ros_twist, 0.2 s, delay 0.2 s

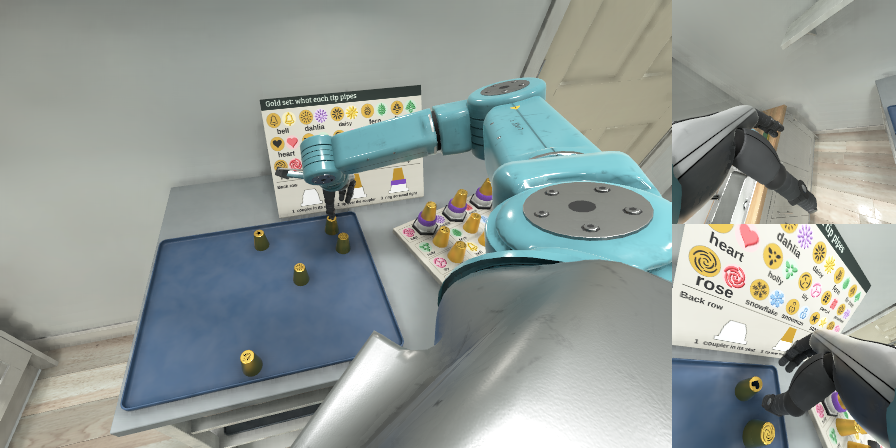R 430 -489 913, 0 0 -100, 22 -98 0, 50, tips 16 14 124, 21 79 125, 4 79 125. L 521 226 1426, 0 0 -100, -100 0 0, 96, tips 15 12 123, 21 -106 124, 4 -106 125. Base. Head -52 46. Camera 104 -63 1404, 43 -55 -72, -79 -62 0

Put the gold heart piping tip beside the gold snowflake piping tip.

right_twist: {linear: {x: 0.008, y: 0.010, z: -0.094}, angular: {x: 0.00, y: 0.00, z: 0.00}}
right_gripper: {position: 0.050}
right_thumb: {thumb_x: 0.000, thumb_y: 0.000, thumb_z: 0.000}
right_index: {index_x: 0.000, index_y: 0.000, index_z: 0.000}
right_middle: {middle_x: 0.000, middle_y: 0.000, middle_z: 0.000}
left_twist: {linear: {x: 0.000, y: 0.000, z: 0.000}, angular: {x: 0.00, y: 0.00, z: 0.00}}
left_gripper: {position: 0.096}
left_thumb: {thumb_x: 0.000, thumb_y: 0.000, thumb_z: 0.000}
left_index: {index_x: 0.000, index_y: 0.000, index_z: 0.000}
left_middle: {middle_x: 0.000, middle_y: 0.000, middle_z: 0.000}
cmd_vel: {linear: {x: 0.000, y: 0.000}, angular: {z: 0.00}}
head: {pan: 0.00, tilt: 0.00}
